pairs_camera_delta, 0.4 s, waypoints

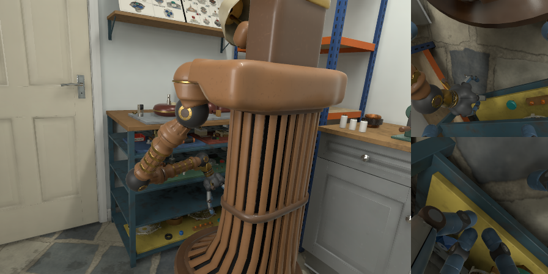R 266 595 1855, -12 66 74, -94 17 -30, 16, tips 0 -18 179, 90 0 179, 0 18 179, -17 0 179. L 105 375 1507, 44 87 22, -64 48 -60, 195, tips 0 110 179, 110 0 179, 0 -110 179, -110 0 179. Base. Camera 1123, 6 -97 -24

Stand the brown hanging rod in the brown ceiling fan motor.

R: position x=+15 y=+11 z=+6 rotation rx=-7.7 ry=+13.9 rz=+10.6 grip=+1 thumb thumb_x=+0 thumb_y=+0 thumb_z=+0 index index_x=+0 index_y=+0 index_z=+0 middle middle_x=+0 middle_y=+0 middle_z=+0 ring ring_x=+0 ring_y=+0 ring_z=+0 | L: position x=+0 y=+0 z=+0 rotation rx=+0.1 ry=+0.0 rz=+0.0 thumb thumb_x=+0 thumb_y=-1 thumb_z=+0 index index_x=+0 index_y=+0 index_z=+0 middle middle_x=+0 middle_y=+1 middle_z=+0 ring ring_x=+1 ring_y=+0 ring_z=+0 | base forward=+0 left=+0 turn_left=+0.0
